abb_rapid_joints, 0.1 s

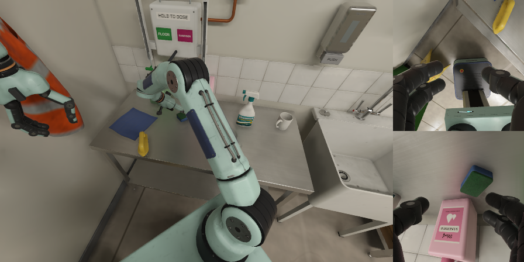R joints -13 51 -14 80 -74 70 -6, 724 -345 160, 13 -58 -81, 92 36 -11, 85, tips 0 -57 177, 15 51 178, -15 51 178. L joints -24 24 -3 76 -51 107 78, 574 150 444, 0 0 -100, 0 -100 0, 57, tips 0 47 177, 15 -32 178, -15 -32 178. Torso joints 534. Camera 36 -41 817, 55 -35 -76, -54 -84 0
T_ROB_R: MoveAbsJ [-13.4,51.3,-14.4,79.8,-73.9,69.6,-5.9], vmax, fine, tool0;
T_ROB_R: g_MoveTo 85.1;
T_ROB_R: Set_thumb [0.0,-57.0,176.7];
T_ROB_R: Set_index [15.2,50.6,178.0];
T_ROB_R: Set_middle [-15.2,50.5,178.0];
T_ROB_L: MoveAbsJ [-23.6,23.6,-3.2,75.8,-51.4,106.6,78.5], vmax, fine, tool0;
T_ROB_L: g_MoveTo 57.0;
T_ROB_L: Set_thumb [0.0,47.2,177.2];
T_ROB_L: Set_index [15.2,-32.4,178.4];
T_ROB_L: Set_middle [-15.2,-32.4,178.4];
Set_torso [533.6];

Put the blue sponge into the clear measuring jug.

T_ROB_R: MoveAbsJ [-12.2,60.2,-13.9,68.9,-77.1,76.3,-0.5], vmax, fine, tool0;
T_ROB_R: g_MoveTo 73.9;
T_ROB_R: Set_thumb [0.0,-47.0,176.7];
T_ROB_R: Set_index [15.2,44.6,178.0];
T_ROB_R: Set_middle [-15.2,44.5,178.0];
T_ROB_L: MoveAbsJ [-23.6,23.6,-3.2,75.8,-51.4,106.7,78.4], vmax, fine, tool0;
T_ROB_L: g_MoveTo 40.8;
T_ROB_L: Set_thumb [0.0,36.2,177.2];
T_ROB_L: Set_index [15.2,-26.4,178.4];
T_ROB_L: Set_middle [-15.2,-26.4,178.4];
